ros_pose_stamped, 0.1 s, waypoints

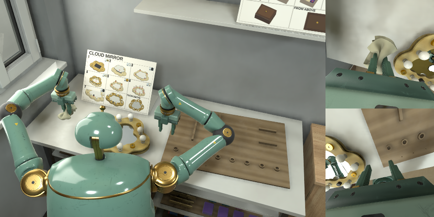R 454 -275 142, 0 0 -100, -41 -91 0, 50. L 645 221 115, 0 0 -100, -25 -97 0, 14. Base. Camera -585 -162 1163, 76 -7 -65, -7 -100 2
right_pose: {position: {x: 0.4545, y: -0.2754, z: 0.1421}, orientation: {x: 0.977, y: -0.212, z: 0.001, w: 0.000}}
right_gripper: {position: 0.0496}
left_pose: {position: {x: 0.6447, y: 0.2213, z: 0.1147}, orientation: {x: 0.992, y: -0.127, z: -0.001, w: 0.002}}
left_gripper: {position: 0.0144}
base: {forward: 0.0000, left: 0.0000, turn_left: 0.000}

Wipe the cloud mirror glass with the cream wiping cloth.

right_pose: {position: {x: 0.4539, y: -0.2748, z: 0.1425}, orientation: {x: 0.977, y: -0.213, z: 0.000, w: 0.003}}
left_pose: {position: {x: 0.6541, y: 0.2455, z: 0.0749}, orientation: {x: 0.991, y: -0.132, z: -0.001, w: 0.000}}
left_gripper: {position: 0.0099}
base: {forward: 0.0001, left: 0.0006, turn_left: 0.001}
